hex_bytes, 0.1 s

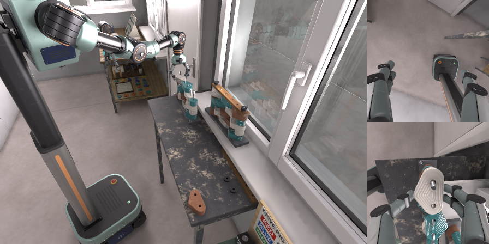R -22 610 1209, 5 100 1, 95 -5 31, 52, tips 0 -34 145, 12 35 146, -12 35 146. L -478 605 1379, 0 100 0, 65 0 -76, 126, tips 0 75 145, 12 -74 147, -12 -74 147. Base. Camera 782, 0 62 78, 100 0 0

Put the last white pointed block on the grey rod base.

8077FC80E800800800B46800800800800800800800800800800800800800800800000800800800800800800800800800800800800
